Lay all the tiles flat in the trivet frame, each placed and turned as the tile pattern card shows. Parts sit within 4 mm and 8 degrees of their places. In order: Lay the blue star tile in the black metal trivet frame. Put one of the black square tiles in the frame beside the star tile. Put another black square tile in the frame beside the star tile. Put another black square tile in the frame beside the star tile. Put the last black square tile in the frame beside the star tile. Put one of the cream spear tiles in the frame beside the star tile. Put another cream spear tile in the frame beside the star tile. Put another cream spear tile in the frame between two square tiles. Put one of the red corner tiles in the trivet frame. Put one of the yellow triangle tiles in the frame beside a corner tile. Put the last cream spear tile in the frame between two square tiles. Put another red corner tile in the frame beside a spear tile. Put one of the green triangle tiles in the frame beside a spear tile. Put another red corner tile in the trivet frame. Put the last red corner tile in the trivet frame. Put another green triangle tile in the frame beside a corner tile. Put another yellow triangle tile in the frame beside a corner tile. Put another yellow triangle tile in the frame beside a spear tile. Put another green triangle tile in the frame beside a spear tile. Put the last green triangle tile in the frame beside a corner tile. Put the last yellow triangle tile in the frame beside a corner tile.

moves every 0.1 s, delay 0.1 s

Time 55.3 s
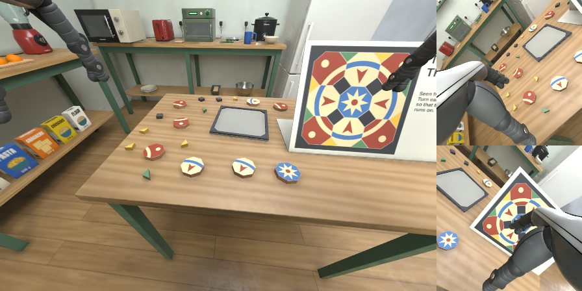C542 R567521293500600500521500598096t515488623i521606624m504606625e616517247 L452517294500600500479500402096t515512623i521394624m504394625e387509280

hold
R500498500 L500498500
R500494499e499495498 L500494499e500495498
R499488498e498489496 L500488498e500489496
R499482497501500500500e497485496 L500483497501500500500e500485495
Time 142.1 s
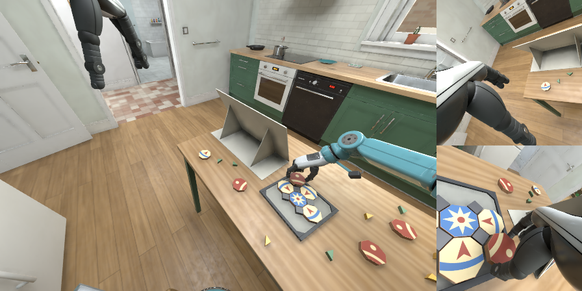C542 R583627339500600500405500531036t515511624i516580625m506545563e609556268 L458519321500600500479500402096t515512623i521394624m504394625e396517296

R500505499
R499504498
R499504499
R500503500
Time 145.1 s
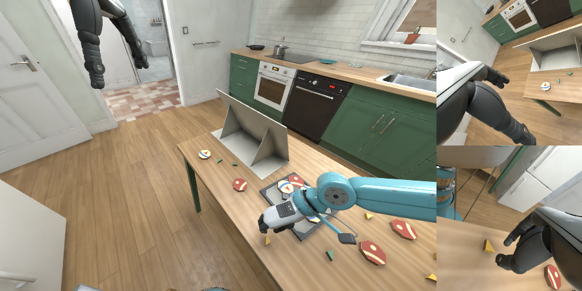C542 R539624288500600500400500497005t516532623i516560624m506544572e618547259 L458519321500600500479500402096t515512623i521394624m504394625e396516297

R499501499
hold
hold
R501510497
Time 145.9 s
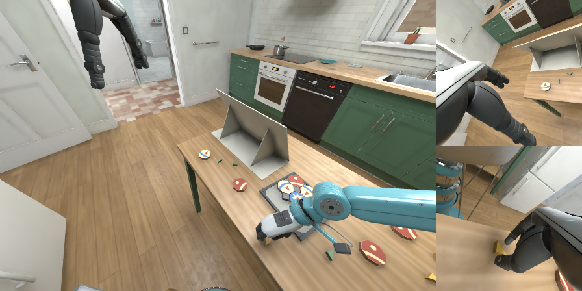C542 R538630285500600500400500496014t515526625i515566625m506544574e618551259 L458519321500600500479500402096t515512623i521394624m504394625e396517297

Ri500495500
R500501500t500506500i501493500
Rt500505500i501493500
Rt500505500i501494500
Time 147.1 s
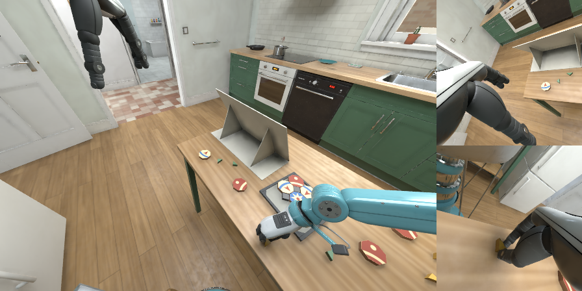C542 R538632285500600500400500496000t515537624i516558626m506544570e618551259 L458519321500600500479500402096t515512623i521394624m504394625e396517296

R501481502500501500500m500500497e502489498
R506481511500504500500t501511496m500500497e504487496
R513484521500508500500m500500497e505490494
R522487534500513500500e506494492
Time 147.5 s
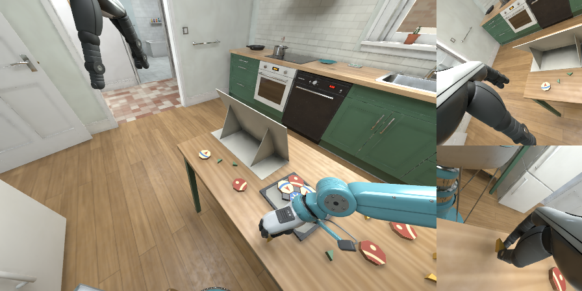C542 R540624289500600500400500500000t515537624i516557626m507544566e620547257 L458519321500600500479500402096t515512623i521394624m504394625e396517297

R528489545500517500500m500501497e505497493
R531492551500519500500e502497497
R533496553500521500500e499498502
R533499554500521500500e496500506
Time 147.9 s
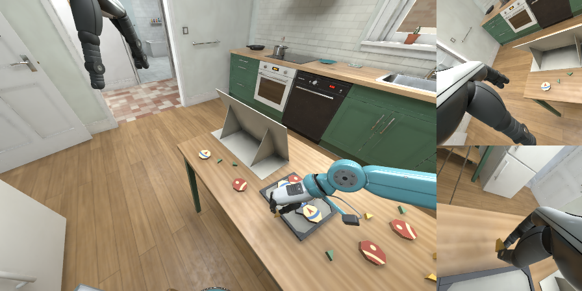C542 R552620307500600500403500525000t515537624i516557626m507545563e621545256 L458519321500600500479500402096t515512623i521394624m504394625e396517297

R533502554500521500500e493503510
R532504552501520499500
R530507549501519499500
R524509540501515500500
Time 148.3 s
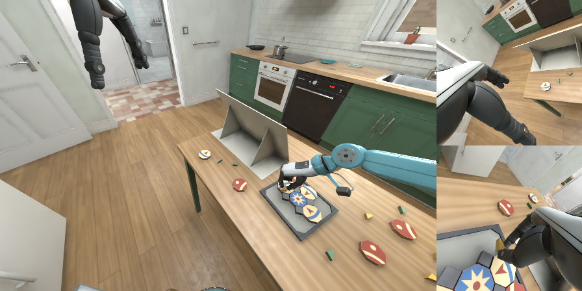C542 R567621330500600500415500553000t515537624i516557626m507545563e617548261 L458519321500600500479500402096t515512623i521394624m504394625e396517297

R517509529501511500500
R510509517501507499500
R505508508500504499500
R502505503
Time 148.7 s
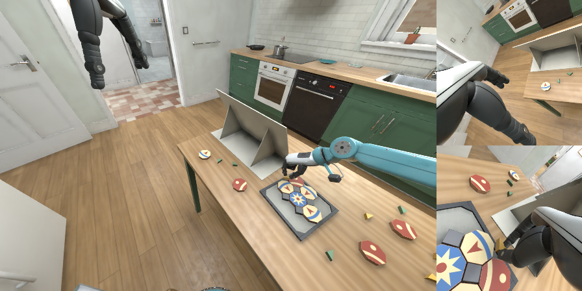C542 R573624340500600500424500565000t515537624i516557626m507545563e614551264 L458519321500600500479500402096t515512623i521394624m504394625e396517296

hold
R500500500501500500500
hold
hold
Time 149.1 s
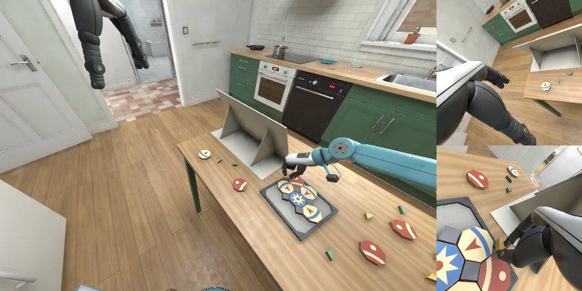C542 R574625341500600500424500565000t515537624i516557626m507545563e614551264 L458519321500600500479500402096t515512623i521394624m504394625e396517297

Rt501509497
R501502500t501508498i502491497
R501505499t501507498i501493498
R501506499t501507498m500500501
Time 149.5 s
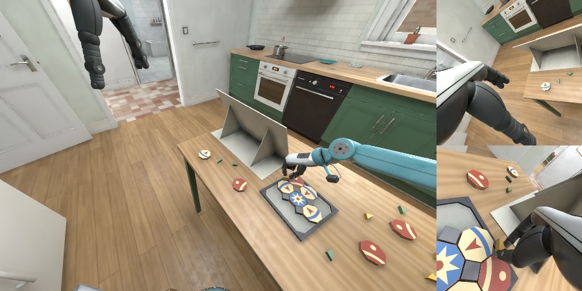C542 R574626341500600500424500565000t515537624i516557626m507545563e614551264 L458519321500600500479500402096t515512623i521394624m504394625e396517297

R501505499t501506498i501494498
R501503498m500499502
Ri501494498
Rm500499502
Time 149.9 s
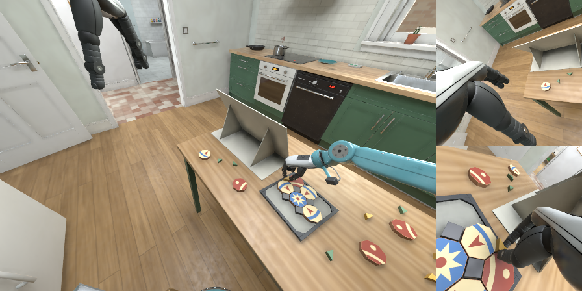C542 R574628340500600500424500565000t516536624i516558626m507545564e614553263 L458519321500600500479500402096t515512623i521394624m504394625e396517296

Rt500505499
hold
Ri500495499m500500501
Rt500502499i500498499
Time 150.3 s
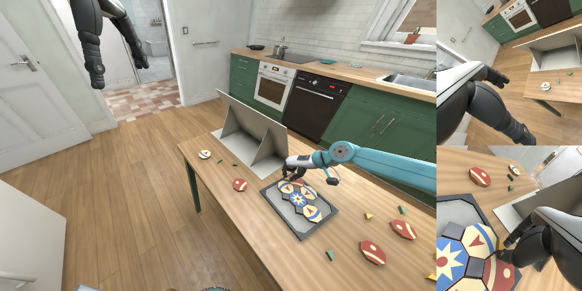C542 R574628340500600500424500565000t515536625i516558626m507544566e614553263 L458519321500600500479500402096t515512623i521394624m504394625e396517297

Rt500500499i501500500m500500499
R500499500t500499500i500501500m500500499
Rt500498500i500502500
Rt500498500i499502500
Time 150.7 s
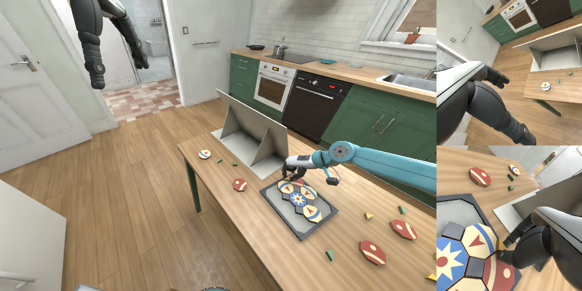C542 R574627340500600500424500565002t515535624i516559626m507544565e614552263 L458519321500600500479500402096t515512623i521394624m504394625e396517296

Rt500497500i499503500
Rt500492500i499508500m500500502
Rt500492500
Rm500500507
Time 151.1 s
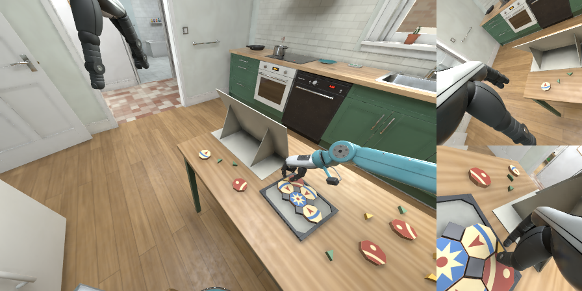C542 R574627340500600500424500565010t515529624i515565626m507544566e614552263 L458519321500600500479500402096t515512623i521394624m504394625e396517297

hold
Rm499500505
hold
R500499500m500500502e500495501
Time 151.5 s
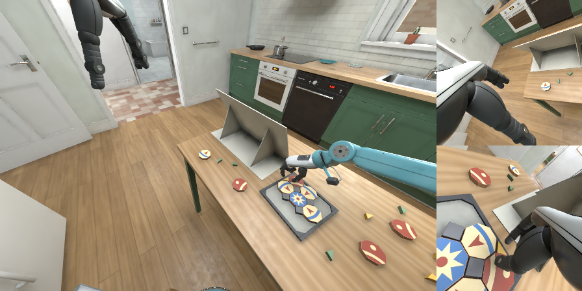C542 R574627340500600500424500565015t515525624i515568626m506544573e614552263 L458519321500600500479500402096t515512623i521394624m504394625e396517297

R500496500m500500501
R500491500
R500486500
R494487497t500495500i500505499
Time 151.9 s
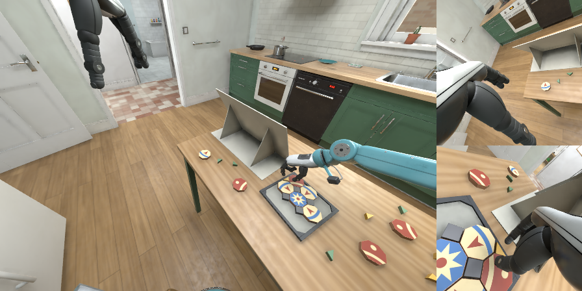C542 R574625340500600500424500565016t515525624i515568626m506543574e615549263 L458519321500600500479500402096t515512623i521394624m504394625e396516296

R483490494t500489500i500511499
R470493489t500485500i500516500
R457494486t500485500i500515500
R448496486500501500500e485480517
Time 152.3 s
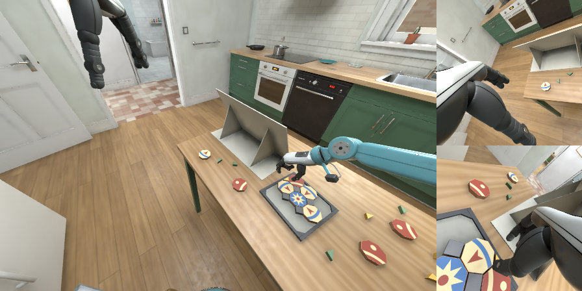C542 R565620337500600500424500565034t515513624i515582625m506543574e614545264 L458519321500600500479500402096t515512623i521394624m504394625e396516296

R443498489e477477523
R441499496e469482527
R441500504e463491529
R444500515e458498529
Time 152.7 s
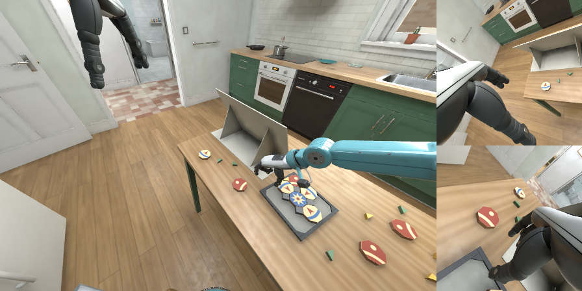C542 R541620334500600501425500566045t515506624i515588625m506543574e602537276 L458519321500600500479500402096t515512623i521394624m504394625e396517297

R448501526e455507527
R453501533e455516523
R458503536500501500500e454521519
R467504533e458521514
